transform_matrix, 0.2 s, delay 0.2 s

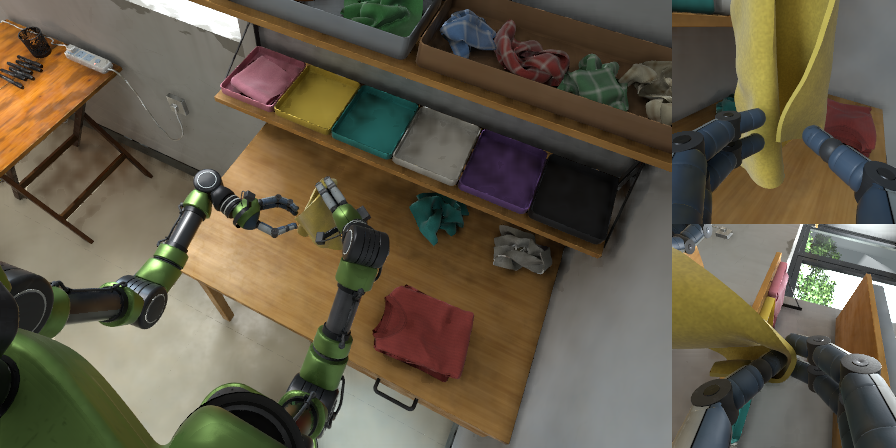R 633 -24 1186, 57 81 -10, -20 26 95, 0, tips 0 -5 146, 12 9 148, -12 9 148. L 598 62 1032, 45 -88 -17, -89 -46 1, 30, tips 0 24 146, 12 -23 147, -12 -23 147. Base. Camera 123 -305 2017, 45 22 -86, 46 -89 1
right matrix: -0.794 -0.199 0.575 0.633 0.524 0.256 0.812 -0.024 -0.309 0.946 -0.099 1.186; gripper: 0.000; thumb: 0.000 -0.005 0.146; index: 0.012 0.009 0.148; middle: -0.012 0.009 0.148
left matrix: 0.084 -0.890 0.449 0.598 -0.152 -0.457 -0.877 0.062 0.985 0.005 -0.174 1.032; gripper: 0.030; thumb: 0.000 0.024 0.146; index: 0.012 -0.023 0.147; middle: -0.012 -0.023 0.147
base: 0.000 0.000 0.000

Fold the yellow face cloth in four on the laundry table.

right thumb: 0.000 0.013 0.137; index: 0.012 -0.005 0.141; middle: -0.012 -0.006 0.141
left matrix: 0.078 -0.906 0.416 0.598 -0.155 -0.423 -0.893 0.037 0.985 0.006 -0.173 1.031
